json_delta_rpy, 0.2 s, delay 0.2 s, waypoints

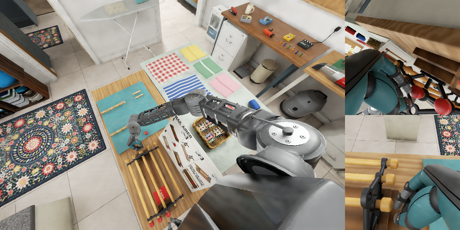R 442 4 947, -54 -6 -84, 49 79 -37, 5, tips 15 37 124, 24 56 125, 6 57 125, -10 40 66. L 32 152 955, 96 -22 19, 12 90 41, 6, tips 15 -37 124, 24 -59 127, 6 -57 125, -10 -40 66. Base. Camera 200 -45 1734, 28 -31 -91, -74 -67 0

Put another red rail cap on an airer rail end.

{"right": {"position": {"x": 11.2, "y": -3.5, "z": 4.0}, "rotation": {"roll": 0.5, "pitch": 0.1, "yaw": -0.5}, "grip": 0.06, "thumb": {"thumb_x": 0.1, "thumb_y": 0.1, "thumb_z": 0.0}, "index": {"index_x": -0.9, "index_y": 0.3, "index_z": -0.1}, "middle": {"middle_x": 0.0, "middle_y": 0.1, "middle_z": -0.6}, "ring": {"ring_x": 0.0, "ring_y": -0.1, "ring_z": 0.5}}, "left": {"position": {"x": -9.8, "y": -0.6, "z": 8.1}, "rotation": {"roll": 0.0, "pitch": 0.5, "yaw": 0.2}, "grip": 0.22, "thumb": {"thumb_x": 0.0, "thumb_y": 12.1, "thumb_z": 0.0}, "index": {"index_x": -0.9, "index_y": -9.4, "index_z": -1.0}, "middle": {"middle_x": 0.0, "middle_y": -12.0, "middle_z": 0.0}, "ring": {"ring_x": 0.0, "ring_y": -0.2, "ring_z": 0.3}}, "base": {"forward": 0.5, "left": -0.6, "turn_left": 0.0}}
